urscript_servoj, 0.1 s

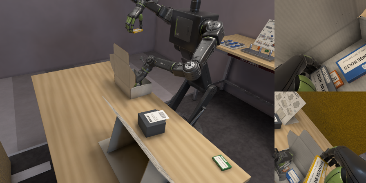R joints 125 49 -94 125 90 -74 58, 407 -116 399, 1 1 -100, 93 36 1, 85, tips 16 -1 124, 21 98 125, 4 99 125, -13 93 121, -28 93 108. L joints 57 23 -88 100 22 -73 88, 473 5 35, 0 -12 -99, -100 0 0, 80, tips 15 0 125, 21 -95 126, 4 -95 125, -13 -95 121, -27 -91 108. Torso joints 472. Base. Camera 1049 1003 729, -43 -73 -53, -87 50 3
servoj([2.1828, 0.8599, -1.6479, 2.1755, 1.5733, -1.2854, 1.0171]) # right
rq_move(30) # right
set_thumb([0.016, -0.001, 0.124]) # right
set_index([0.021, 0.098, 0.125]) # right
set_middle([0.004, 0.099, 0.125]) # right
set_ring([-0.013, 0.093, 0.121]) # right
set_little([-0.028, 0.093, 0.108]) # right
servoj([0.9976, 0.3985, -1.5444, 1.7485, 0.3771, -1.2813, 1.5376]) # left
rq_move(43) # left
set_thumb([0.015, 0.000, 0.125]) # left
set_index([0.021, -0.095, 0.126]) # left
set_middle([0.004, -0.095, 0.125]) # left
set_ring([-0.013, -0.095, 0.121]) # left
set_little([-0.027, -0.091, 0.108]) # left
set_torso([0.472])
set_base([0.000, 0.000, 0.0000])

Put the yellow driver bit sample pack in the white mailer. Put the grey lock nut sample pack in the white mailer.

rq_move(69) # right
set_thumb([0.017, 0.020, 0.125]) # right
set_index([0.020, 0.084, 0.126]) # right
set_middle([0.004, 0.090, 0.126]) # right
set_little([-0.027, 0.094, 0.107]) # right
servoj([0.9934, 0.3976, -1.5455, 1.7418, 0.3731, -1.2755, 1.5374]) # left
rq_move(81) # left
set_thumb([0.014, -0.019, 0.126]) # left
set_index([0.020, -0.085, 0.127]) # left
set_middle([0.005, -0.089, 0.125]) # left
set_ring([-0.013, -0.092, 0.122]) # left
set_little([-0.028, -0.093, 0.108]) # left
set_base([0.000, 0.000, -0.0001])
